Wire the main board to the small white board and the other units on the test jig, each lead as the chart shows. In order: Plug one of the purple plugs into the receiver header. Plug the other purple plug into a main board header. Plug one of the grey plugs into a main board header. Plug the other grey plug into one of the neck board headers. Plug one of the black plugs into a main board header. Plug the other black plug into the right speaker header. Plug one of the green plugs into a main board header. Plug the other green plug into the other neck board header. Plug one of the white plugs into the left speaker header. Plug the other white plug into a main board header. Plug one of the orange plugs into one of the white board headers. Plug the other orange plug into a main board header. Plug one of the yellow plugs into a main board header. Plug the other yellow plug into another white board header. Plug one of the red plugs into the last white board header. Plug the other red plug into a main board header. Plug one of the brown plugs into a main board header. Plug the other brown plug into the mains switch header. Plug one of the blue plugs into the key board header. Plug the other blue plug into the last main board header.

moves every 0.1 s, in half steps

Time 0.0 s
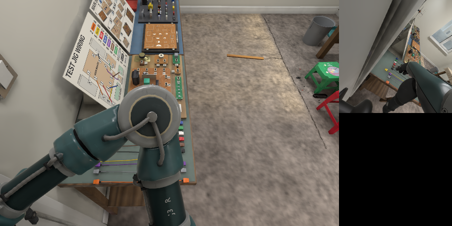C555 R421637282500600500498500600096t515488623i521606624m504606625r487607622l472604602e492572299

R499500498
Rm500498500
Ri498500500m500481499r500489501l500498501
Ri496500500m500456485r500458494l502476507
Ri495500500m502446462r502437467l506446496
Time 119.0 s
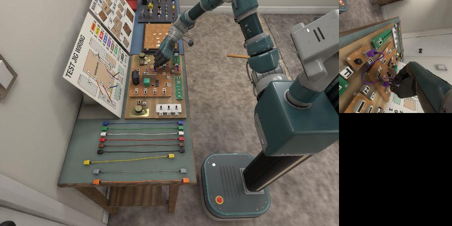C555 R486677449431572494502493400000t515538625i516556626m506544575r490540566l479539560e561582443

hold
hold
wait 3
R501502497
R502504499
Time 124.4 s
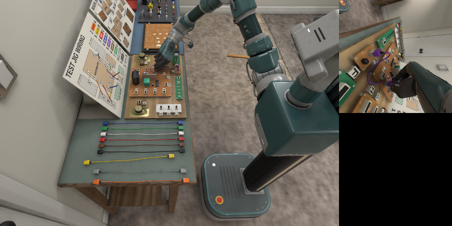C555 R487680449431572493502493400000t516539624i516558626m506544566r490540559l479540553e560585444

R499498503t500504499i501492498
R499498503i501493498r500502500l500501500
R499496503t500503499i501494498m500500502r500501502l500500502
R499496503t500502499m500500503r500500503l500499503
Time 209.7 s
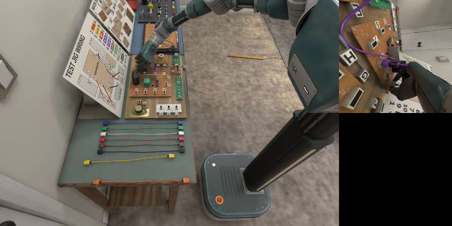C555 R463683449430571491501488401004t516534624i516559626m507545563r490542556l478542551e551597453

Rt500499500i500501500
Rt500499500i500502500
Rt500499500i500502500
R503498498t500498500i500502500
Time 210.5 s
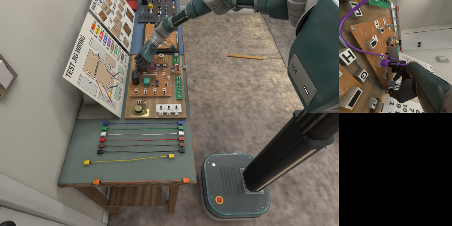C555 R463683449430571491501488401013t515527625i515566626m507544568r490540561l478540555e551597453

Rm500500503l500500503
Rm499500502r500501503l500500502
Rm499500502r500500502
Rr500500502l500500501
Rm500500502l500500501
R505496497m500500502
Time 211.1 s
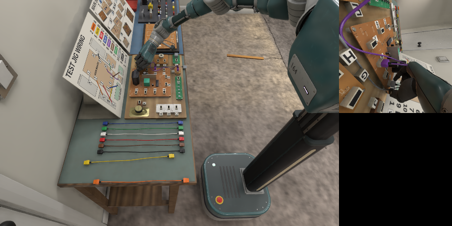C555 R463683449430571491501488401013t515527625i515566626m506544572r490540566l478540558e551597453

R508490498m500500502l501499501
R513482499m500500502l501499501
R519476501
R526470501502500499500
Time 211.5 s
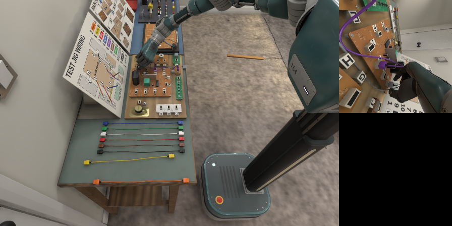C555 R465680449430571491501488401012t515527625i515566626m506543574r490540566l479539559e554594456

R532464503503500498500
R534458503503500498500
R539458503504500495500
R542460501506498494500
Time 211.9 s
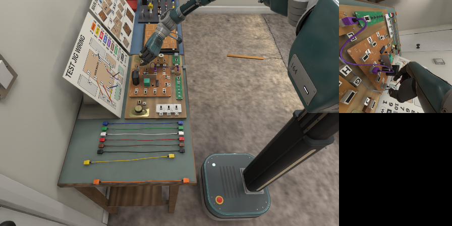C555 R472672450431572493500491400012t515527625i515566626m506543574r490540566l479539559e563585464

R542460501508498493500
R541464504508500491500
R542468506507500489500
R546474504506498487500
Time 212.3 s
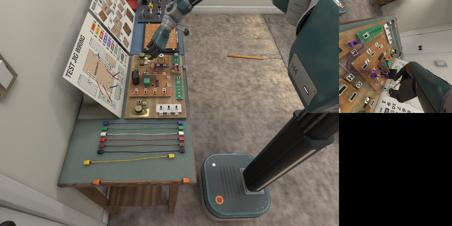C555 R481665452436577497500497400012t515527625i515566626m506543574r490540566l479539559e573577468

R546480504505498485500
R546484504504498484500
R549490504503500482500
R550496506501500478500
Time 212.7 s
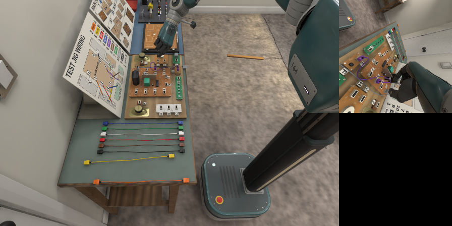C555 R492662453446584500501500400012t515527625i515566626m506543574r490540566l479539559e581573470

R551498508500500477500
R550498510500500477500
R551500512500500477500
R550500510500500477500
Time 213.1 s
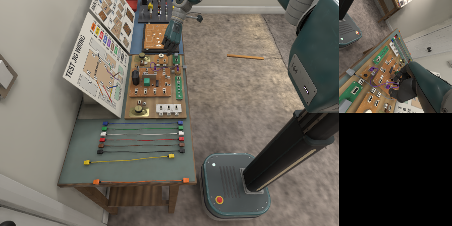C555 R503662456461592500501500400012t515527625i515566626m506543574r490540566l479539559e585572471

R549500509500500477500
R546500508501500478500
R540500505501500481500
R534500503500500484500
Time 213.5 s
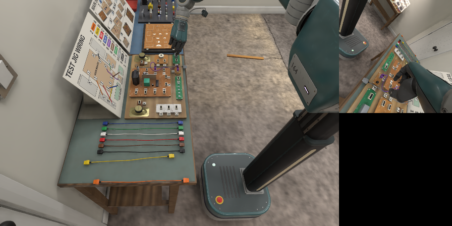C555 R513663458477597500501500400012t515527625i515566626m506543574r490540566l479539559e588572471

R527500503500500488500
R519500501500500493500
R509500499
hold
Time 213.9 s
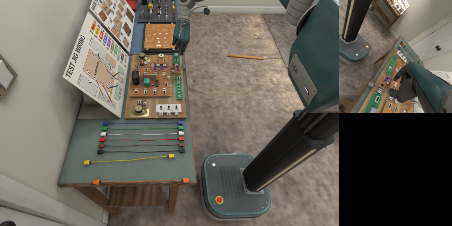C555 R517663458482598500501500400012t515527625i515566626m506543574r490540566l479539559e589572471

hold
hold
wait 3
R505504497
R508510498502500499500t500499500i500501500
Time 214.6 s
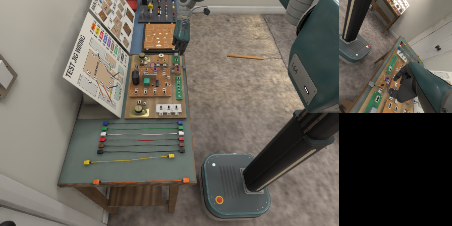C555 R517664458482598500501500400012t515527625i515566626m506543574r490540566l479539559e589572471

R511516498505500497500
R512520497505500497500
R515528498505500497500
R518534499507498496500i500501500
